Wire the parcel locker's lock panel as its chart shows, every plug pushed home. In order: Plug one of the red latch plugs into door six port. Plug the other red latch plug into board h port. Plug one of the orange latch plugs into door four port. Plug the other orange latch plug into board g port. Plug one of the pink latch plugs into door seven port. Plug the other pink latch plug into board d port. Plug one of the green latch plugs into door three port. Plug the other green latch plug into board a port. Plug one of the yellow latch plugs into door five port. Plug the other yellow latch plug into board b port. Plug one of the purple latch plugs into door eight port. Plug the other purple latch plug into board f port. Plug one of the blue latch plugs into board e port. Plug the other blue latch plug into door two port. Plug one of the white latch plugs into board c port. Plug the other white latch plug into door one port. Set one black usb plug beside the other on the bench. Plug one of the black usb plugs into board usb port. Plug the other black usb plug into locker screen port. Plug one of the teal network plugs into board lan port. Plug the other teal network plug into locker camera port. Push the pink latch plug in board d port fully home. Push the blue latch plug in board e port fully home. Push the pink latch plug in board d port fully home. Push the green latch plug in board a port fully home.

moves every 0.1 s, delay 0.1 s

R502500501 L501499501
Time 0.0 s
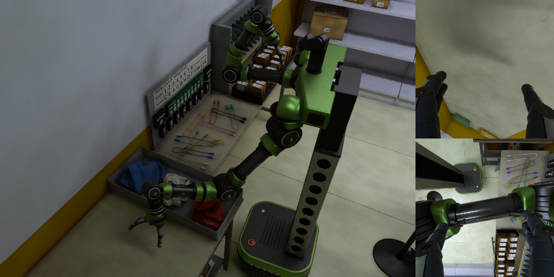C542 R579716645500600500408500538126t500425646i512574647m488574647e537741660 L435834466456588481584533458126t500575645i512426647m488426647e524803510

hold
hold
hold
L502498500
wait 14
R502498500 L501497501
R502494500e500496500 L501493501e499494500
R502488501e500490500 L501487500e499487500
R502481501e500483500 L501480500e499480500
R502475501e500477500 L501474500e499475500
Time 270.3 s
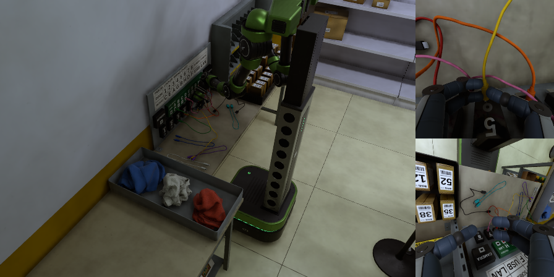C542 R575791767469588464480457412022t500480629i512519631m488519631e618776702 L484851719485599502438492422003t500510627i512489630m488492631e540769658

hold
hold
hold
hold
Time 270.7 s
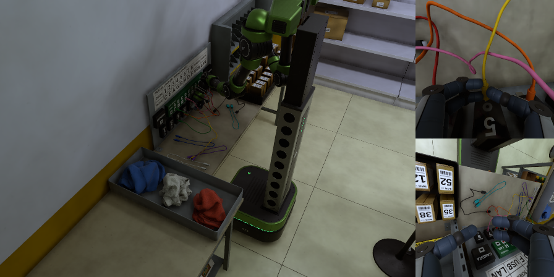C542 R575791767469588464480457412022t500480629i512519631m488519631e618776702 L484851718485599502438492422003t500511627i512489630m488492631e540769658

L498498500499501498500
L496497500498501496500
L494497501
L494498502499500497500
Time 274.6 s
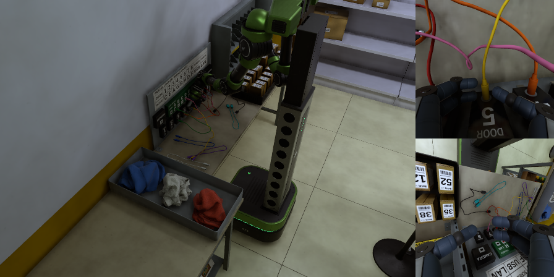C542 R575791767469588464480457412022t500480629i512519631m488519631e618776702 L479850721488599501437493422022t500520629i512481631m488481631e536765663

L523483487
L530472482
L531457481
L526442483
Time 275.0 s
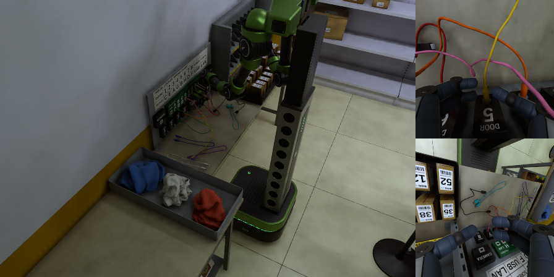C542 R575791767469588464480457412022t500480629i512519631m488519631e618776702 L488840716488599501437493423022t500520629i512481631m488481631e542771653

L522433480501502500500
L521431472505504501500
L524439458509511501500
L527451442512519501500t500502501
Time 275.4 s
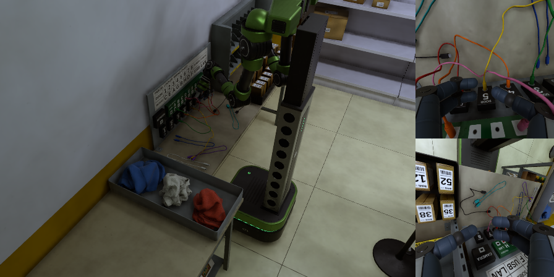C542 R574791767469588464480457412022t500480629i512519631m488519631e618776702 L495819707488599509431498428021t500519629i512481631m488481631e549776640

L529465430512528501500
L529479423508535501500
L526492422503538501500
L523503422498539501500
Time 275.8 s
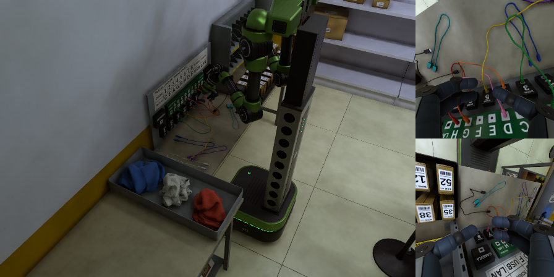C542 R575791766469588464480457412022t500480629i512519631m488519631e618776702 L504813682494598521409503459023t500521630i512481631m488481631e565777609

L519514425494537500500
L516525427492533500500
L511537433491528501500t500498499i500501499m500501499
L506549439491523501500t500494497i500504498m500504498
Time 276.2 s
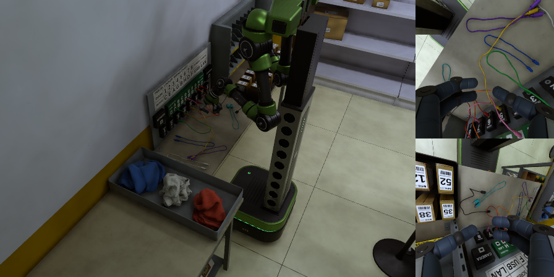C542 R575791767469588464480457412022t500480629i512519631m488519631e618776702 L509820661501599514400502491022t500520630i512481631m488481630e585769592

L501559451491520500500t500498499i500501500m500501500
L495568467492518499500t500495498i500504499m500504499
L491569483493515499500t500500501i500501501m500501501
L488565496495511500500t500498500i500502500m500502500
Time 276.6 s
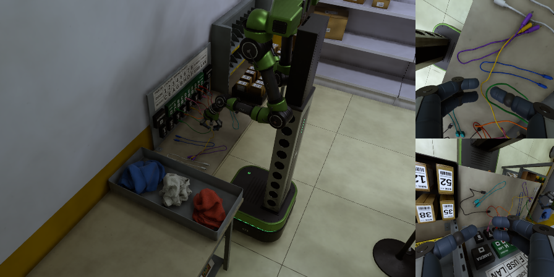C542 R575791767469588464480457412022t500480629i512519631m488519631e618776702 L508841649504600504401503512014t500516628i512484630m488484630e594767597

L488555503497507500500t500502502i500499501m500499501
L490543505t500497499i500502499m500502499
L493529505t500501501i500500501m500500501
L497516503
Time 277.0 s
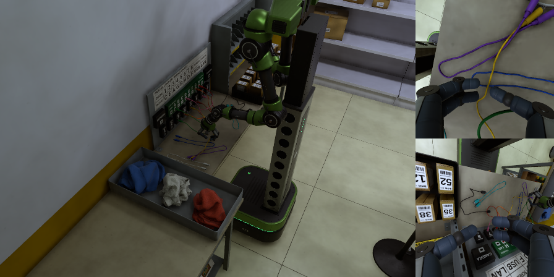C542 R575791767469588464480457412022t500480629i512519631m488519631e618776702 L504857650504600501402504518013t500515628i512485630m488485630e588771602

hold
hold
hold
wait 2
L498509503
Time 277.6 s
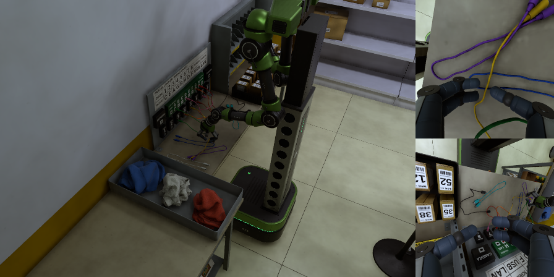C542 R575791767469588464480457412022t500480629i512519631m488519631e618776702 L504859650504600501402504518015t500517629i512484631m488484631e587771602

L496518506
L495524507
L496524506499501500500
L497519504
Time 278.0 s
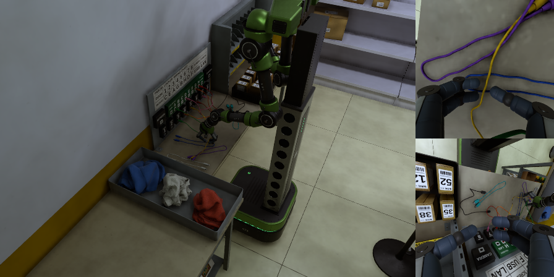C542 R575791767469588464480457412022t500480629i512519631m488519631e618776702 L503865652504600501402504519015t500517629i512484631m488484631e583773604

L499514502
L500508501
hold
L501502499
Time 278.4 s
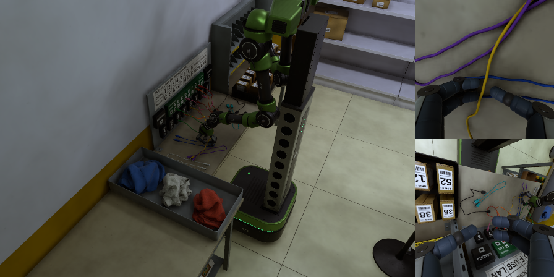C542 R575791767469588464480457412022t500480629i512519631m488519631e618776702 L502869653504600500402504519015t500517629i512484631m488484631e581774605

hold
Lt500496500i500504500m500504500
Lt500495500i500505500m500505500
Li500505500m500505500
Lt500495500i500505500m500505500
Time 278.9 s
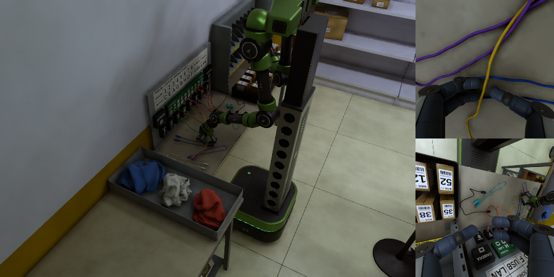C542 R575791767469588464480457412022t500480629i512519631m488519631e618776702 L503869653504600500402504519009t500513629i512487630m488488631e581774605

Lt500495500i500505500m500505500
Lt500495500i500505500m500505499
Lt500495500i500505500m500506499
L500500500t500495500i500505500
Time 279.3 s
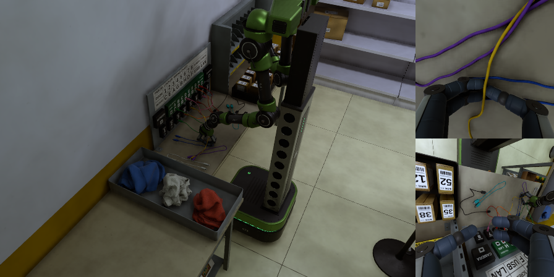C542 R575791767469588464480457412022t500480629i512519631m488519631e618776702 L503869652504600500402504519000t500508630i512492630m488492631e581774605

Lt500495500i500500501m500505500
Lt500500499m500506499
Lt500497498i500502499m500503498
Lt500492495i500506497m500506496
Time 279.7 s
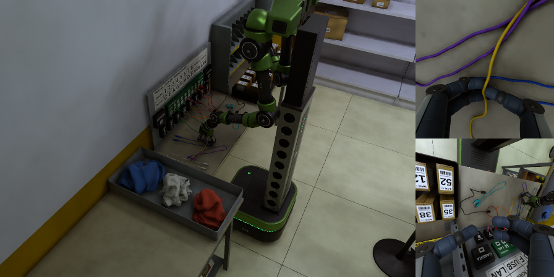C542 R575791767469588464480457412022t500480629i512519631m488519631e618776702 L503869653504600500402504519000t500508631i512492631m488495632e581774605

Lt500488492i500509495m500508494
Lt500488491i500510495m500509494
Lt500489492
hold
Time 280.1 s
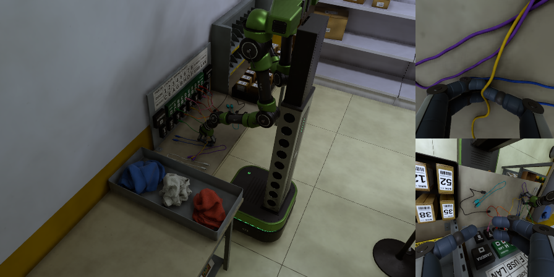C542 R575791767469588464480457412022t500480629i512519631m488519631e618776702 L503869653504600500402504519000t500504628i512494630m488496630e581774605

L502496499t500491494
L505489498501500501500
L512481496500499500500
L521475494
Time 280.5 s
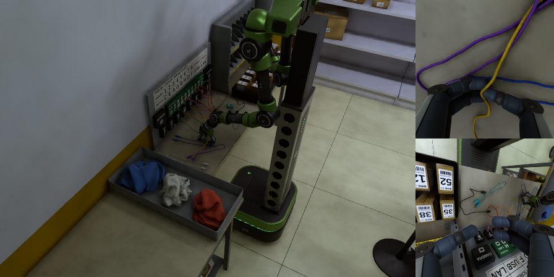C542 R575791767469588464480457412022t500480629i512519631m488519631e618776702 L504866652504600501402503519000t500504628i512494629m488496630e583773604

L529470494499500499500
L532465497498500498500
L531460502498501498500
L528457508
